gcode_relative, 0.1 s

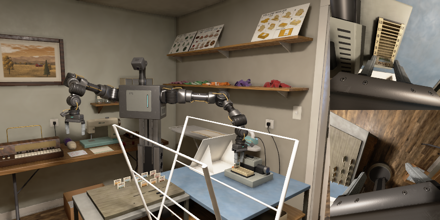R 580 -255 1146, 0 0 -100, 0 -100 0, 110. L 180 774 927, 6 -4 -100, 78 -62 8, 49. Base. Camera 1836 760 1502, -94 -30 -14, -30 95 0

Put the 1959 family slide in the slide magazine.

T2 G91 G1 X0.2 Y-0.3 Z-0.7 A0.0 B0.0 C0.0 S45.2
